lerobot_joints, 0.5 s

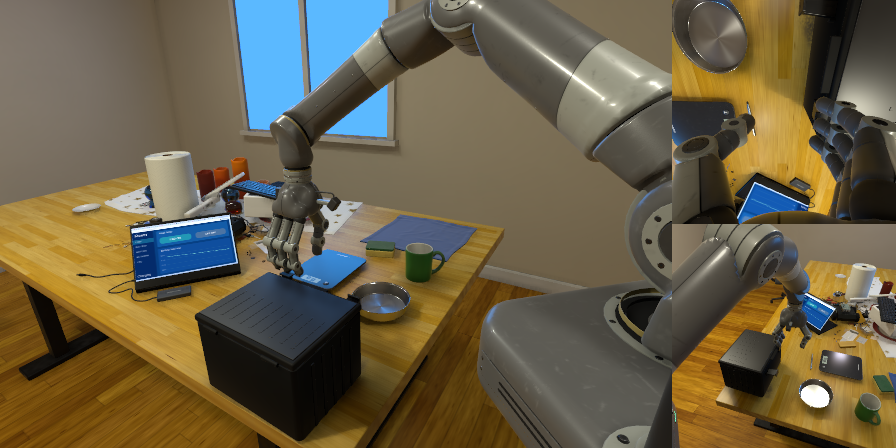R joints -10 52 30 79 -45 66 -106, 628 321 196, -1 1 -100, -69 72 2, 81, tips 0 -52 176, 30 50 178, 0 52 178, -30 50 178. Torso joints 811. Camera -173 382 585, 92 -16 -37, -19 -98 -4
{"j1.pos": -10.5, "j2.pos": 51.9, "j3.pos": 29.8, "j4.pos": 78.6, "j5.pos": -44.9, "j6.pos": 66.3, "j7.pos": -106.1, "grip.pos": 53, "thumb_x.pos": 0.0, "thumb_y.pos": -52.0, "thumb_z.pos": 175.8, "index_x.pos": 30.3, "index_y.pos": 49.9, "index_z.pos": 178.0, "middle_x.pos": 0.0, "middle_y.pos": 52.3, "middle_z.pos": 177.6, "ring_x.pos": -30.3, "ring_y.pos": 49.9, "ring_z.pos": 178.1, "t1.pos": 811.1}

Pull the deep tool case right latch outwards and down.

{"j1.pos": -10.6, "j2.pos": 52.2, "j3.pos": 29.2, "j4.pos": 78.7, "j5.pos": -45.5, "j6.pos": 65.7, "j7.pos": -105.8, "grip.pos": 52, "thumb_x.pos": 0.0, "thumb_y.pos": -52.3, "thumb_z.pos": 175.8, "index_x.pos": 30.3, "index_y.pos": 50.3, "index_z.pos": 178.1, "middle_x.pos": 0.0, "middle_y.pos": 50.3, "middle_z.pos": 178.1, "ring_x.pos": -30.3, "ring_y.pos": 50.3, "ring_z.pos": 178.1, "t1.pos": 810.7}
